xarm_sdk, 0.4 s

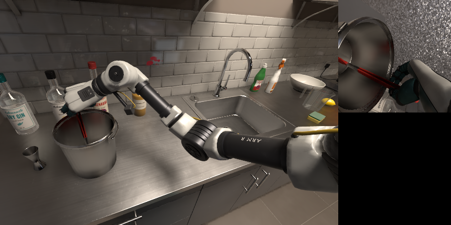R 663 -273 1126, 69 -25 -68, 32 95 -2, 8, tips 15 36 123, 23 60 123, 7 59 124, -10 43 56, -22 42 51. Camera 227 36 1469, 26 -77 -59, -92 -38 9
arm.set_servo_cartesian([663.1, -272.5, 1125.9, -178.1, 47.3, 162.8])
arm.set_gripper_position(73)
arm.move_thumb(14.5, 36.0, 122.7)
arm.move_index(23.1, 60.0, 123.1)
arm.move_middle(6.9, 58.5, 123.9)
arm.move_ring(-10.1, 43.2, 55.8)
arm.move_little(-21.9, 41.6, 51.1)

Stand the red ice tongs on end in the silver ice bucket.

arm.set_servo_cartesian([664.3, -272.7, 1121.5, -177.8, 46.7, 163.0])
arm.set_gripper_position(51)
arm.move_thumb(14.8, 34.8, 122.8)
arm.move_index(23.0, 60.9, 123.6)
arm.move_middle(6.9, 59.0, 123.9)
arm.move_ring(-10.4, 42.6, 55.7)
arm.move_little(-21.2, 40.8, 51.8)
